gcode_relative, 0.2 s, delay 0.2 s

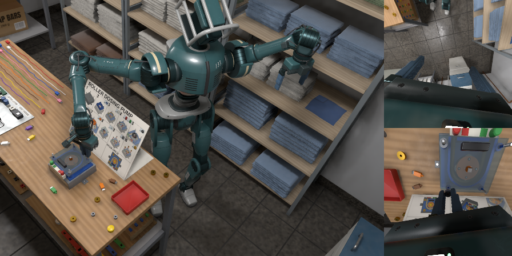R 174 -559 991, -1 0 -100, -76 -65 1, 15. L 397 232 1390, 0 0 -100, 0 100 0, 110. Base. Camera 1167 -654 2206, -59 36 -72, 40 91 12

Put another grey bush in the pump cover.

T1 G91 G1 X-0.6 Y0.4 Z-5.3 A0.0 B0.0 C0.0 S7.8
